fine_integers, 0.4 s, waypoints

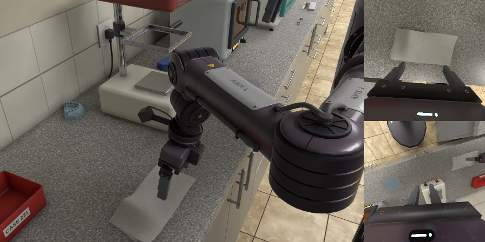R 333 -82 343, 18 18 -97, 15 97 21, 26. L 402 334 93, 17 -1 -99, 1 -100 1, 100. Camera 144 852 647, 35 -74 -57, -90 -43 2
33279,-8219,34326,2543,29476,2951,2574,40200,33436,9343,31235,164,2706,9976

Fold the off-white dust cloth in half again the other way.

33327,-8216,34310,2557,29481,2958,2574,40418,34632,1502,31331,-118,2763,9976
